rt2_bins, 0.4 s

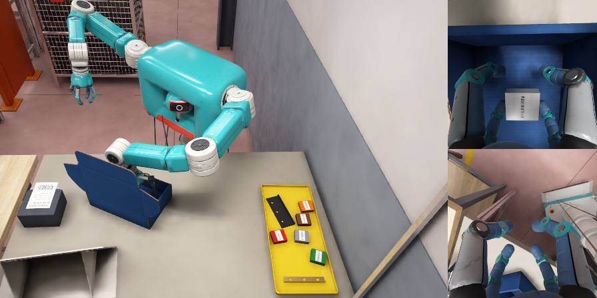R 296 -354 166, 13 0 -99, -49 87 -7, 39, tips 0 -26 123, 27 0 123, 0 26 123, -26 0 123. L 449 146 59, -7 28 -96, 53 83 20, 65, tips 0 38 123, 38 0 123, 0 -40 123, -40 0 123. Base. Camera 912 790 1061, -60 -40 -70, -60 79 7

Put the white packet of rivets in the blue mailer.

0 128 128 128 128 128 128 176 128 128 128 128 128 128 128 128 128 128 128 128 129 128 106 128 128 128 125 128 138 128 137 128 128 128 119 130 118 128 130 128 128 128
